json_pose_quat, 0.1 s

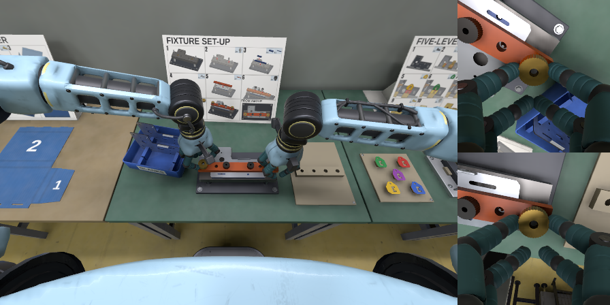R 361 -134 104, 0 1 -100, 20 -98 0, 24, tips 19 -20 131, 19 20 131, -19 13 129, -19 -11 129. L 396 85 104, 0 0 -100, -52 86 0, 23, tips 19 20 130, 19 -20 130, -19 -6 126, -19 7 126. Base. Head 0 58. Camera 122 0 582, 53 0 -85, 0 -100 0
{"right": {"position": [0.361, -0.134, 0.104], "rotation": [0.003, -0.995, -0.102, -0.001], "gripper": 0.024, "thumb": [0.019, -0.020, 0.131], "index": [0.019, 0.020, 0.131], "middle": [-0.019, 0.013, 0.129], "ring": [-0.019, -0.011, 0.129]}, "left": {"position": [0.396, 0.085, 0.104], "rotation": [0.000, 0.268, -0.963, -0.001], "gripper": 0.023, "thumb": [0.019, 0.020, 0.130], "index": [0.019, -0.020, 0.130], "middle": [-0.019, -0.006, 0.126], "ring": [-0.019, 0.007, 0.126]}, "base": [0.000, 0.000, 0.000], "head": [0.001, 1.015]}

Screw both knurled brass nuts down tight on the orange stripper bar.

{"right": {"position": [0.360, -0.132, 0.105], "rotation": [0.003, -1.000, -0.028, -0.001], "gripper": 0.009, "thumb": [0.019, -0.014, 0.129], "index": [0.019, 0.010, 0.128]}, "left": {"position": [0.397, 0.083, 0.104], "rotation": [0.000, 0.201, -0.980, -0.001], "gripper": 0.008, "thumb": [0.019, 0.008, 0.126], "index": [0.019, -0.001, 0.123], "middle": [-0.019, -0.003, 0.124], "ring": [-0.019, 0.003, 0.124]}}
